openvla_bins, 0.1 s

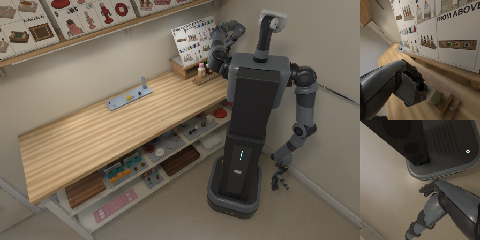R 695 472 1482, 14 94 -30, -36 33 87, 96, tips 17 -13 122, 29 106 123, 6 107 125, -18 107 121. L 366 -539 1762, 8 71 70, 98 -18 8, 22, tips 17 -28 123, 25 -67 124, 6 -66 124, -13 -41 63. Base. Camera 1896, -8 -71 -70

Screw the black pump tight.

128 128 128 128 128 128 255 128 128 128 128 128 128 128 128 128 128 128 128 128 128 128 131 153 154 21 127 130 130 128 126 129 128 127 129 128 128 127 128 128 128
